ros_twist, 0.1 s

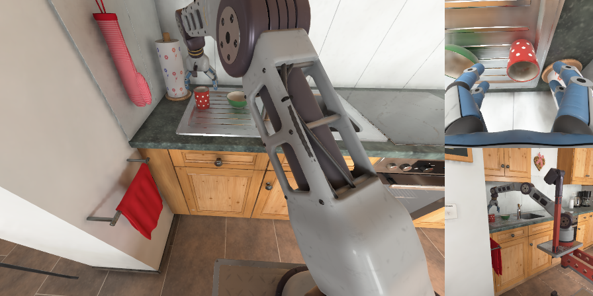R 1047 332 981, 38 1 -92, 0 100 1, 115, tips 18 -66 146, 18 65 147, -18 65 147, -18 -65 147. Base. Camera 328 195 1260, 72 4 -69, 6 -100 0

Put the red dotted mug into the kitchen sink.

twist: {linear: {x: 0.019, y: 0.005, z: -0.001}, angular: {x: 0.00, y: 0.00, z: 0.00}}
gripper: {position: 0.116}
thumb: {thumb_x: 0.000, thumb_y: 0.000, thumb_z: 0.000}
index: {index_x: 0.000, index_y: 0.000, index_z: 0.000}
middle: {middle_x: 0.000, middle_y: 0.000, middle_z: 0.000}
ring: {ring_x: 0.000, ring_y: 0.000, ring_z: 0.000}
cmd_vel: {linear: {x: 0.000, y: 0.000}, angular: {z: 0.00}}
